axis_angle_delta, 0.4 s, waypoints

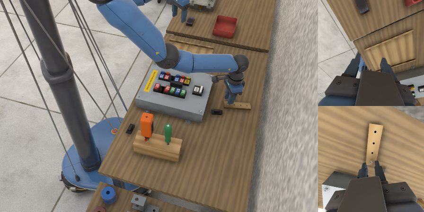R 577 -313 51, 0 0 -100, -17 -99 0, 24. L 553 217 167, 0 0 -100, 29 -96 0, 60. Base. Camera -63 -1024 1102, 24 59 -78, 93 -37 0

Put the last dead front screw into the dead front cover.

right position: 0.0 0.0 -2.1; rotation: -0.30 -0.93 -0.21 0.4; gripper: 0.0
left position: 0.0 0.0 0.0
base: 0.0 0.0 0.0
